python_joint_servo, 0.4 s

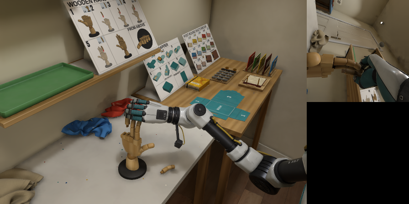R joints 25 27 102 92 -39 -110, 647 -218 252, 98 15 -15, -5 86 50, 10, tips 15 36 123, 21 61 125, 5 62 124, -12 59 122, -28 61 109. Torso joints 337. Base. Camera 112 369 761, 51 -70 -50, -81 -59 0
arm.servo_j([0.438, 0.467, 1.772, 1.611, -0.673, -1.917])
arm.gripper.move(0.010)
arm.move_thumb(0.015, 0.036, 0.123)
arm.move_index(0.021, 0.061, 0.125)
arm.move_middle(0.005, 0.062, 0.124)
arm.move_ring(-0.012, 0.059, 0.122)
arm.move_little(-0.028, 0.061, 0.109)
torso.move(0.337)
base.move(0.000, 0.000, 0.000)

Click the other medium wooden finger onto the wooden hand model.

arm.servo_j([0.413, 0.428, 1.805, 1.499, -0.691, -1.940])
arm.gripper.move(0.000)
arm.move_thumb(0.016, 0.057, 0.115)
arm.move_index(0.020, 0.047, 0.119)
arm.move_middle(0.005, 0.056, 0.122)
arm.move_ring(-0.012, 0.057, 0.121)
